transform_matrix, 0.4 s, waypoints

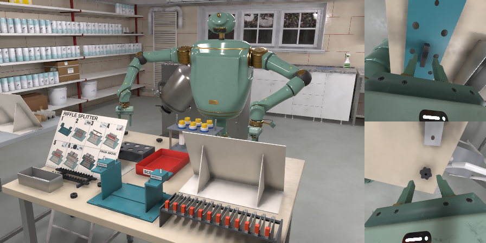R 256 -578 74, 0 0 -100, 46 -89 0, 56. L 328 301 74, 0 0 -100, 100 -4 0, 38. Base. Camera 1939 570 663, -88 -38 -27, -40 92 1
right matrix: 0.887 0.462 -0.001 0.256 0.462 -0.887 -0.002 -0.578 -0.002 0.001 -1.000 0.074; gripper: 0.056
left matrix: 0.044 0.999 -0.002 0.328 0.999 -0.044 0.002 0.301 0.002 -0.002 -1.000 0.074; gripper: 0.038
base: 0.000 0.000 0.000

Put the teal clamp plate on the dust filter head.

right matrix: 0.887 0.462 -0.001 0.257 0.462 -0.887 -0.002 -0.578 -0.002 0.001 -1.000 0.074
left matrix: 0.044 0.999 -0.002 0.326 0.999 -0.044 0.002 0.298 0.002 -0.002 -1.000 0.039
